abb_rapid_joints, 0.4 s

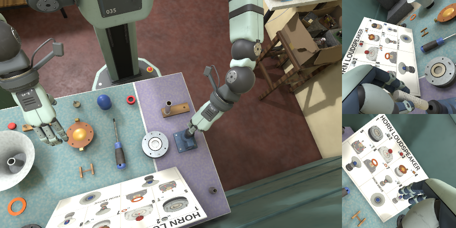R joints 165 -19 -38 115 -43 -18 3, 483 -264 313, 0 0 -100, 100 0 0, 81, tips 13 -10 103, 18 89 104, 3 89 105, -11 90 102. L joints 132 14 22 79 -10 -38 -57, 589 81 203, 0 -1 -100, -42 91 -1, 8, tips 13 -29 105, 20 -50 106, 6 -48 105, -9 -36 47. Torso joints 678. Base. Camera 713 -120 807, -28 22 -93, 38 92 10
T_ROB_R: MoveAbsJ [164.6,-19.5,-38.1,115.4,-43.0,-17.8,3.1], vmax, fine, tool0;
T_ROB_R: g_MoveTo 80.6;
T_ROB_R: Set_thumb [12.5,-10.3,103.3];
T_ROB_R: Set_index [17.8,89.0,104.3];
T_ROB_R: Set_middle [3.3,89.5,105.3];
T_ROB_R: Set_ring [-10.6,89.9,102.2];
T_ROB_L: MoveAbsJ [131.6,13.7,22.1,79.3,-10.1,-37.5,-56.5], vmax, fine, tool0;
T_ROB_L: g_MoveTo 8.0;
T_ROB_L: Set_thumb [13.2,-28.6,104.7];
T_ROB_L: Set_index [20.0,-50.0,105.8];
T_ROB_L: Set_middle [5.7,-48.4,105.4];
T_ROB_L: Set_ring [-8.6,-35.9,47.0];
Set_torso [678.5];
Set_base [0.0,0.0,0.0];

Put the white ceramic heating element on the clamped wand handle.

T_ROB_L: MoveAbsJ [130.4,14.4,21.9,79.9,-11.0,-35.8,-57.5], vmax, fine, tool0;
T_ROB_L: g_MoveTo 0.0;
T_ROB_L: Set_thumb [15.5,-43.7,99.6];
T_ROB_L: Set_index [18.4,-41.4,102.7];
T_ROB_L: Set_middle [5.3,-41.9,102.5];
T_ROB_L: Set_ring [-8.6,-35.9,46.9];
Set_base [-0.2,0.1,0.0];
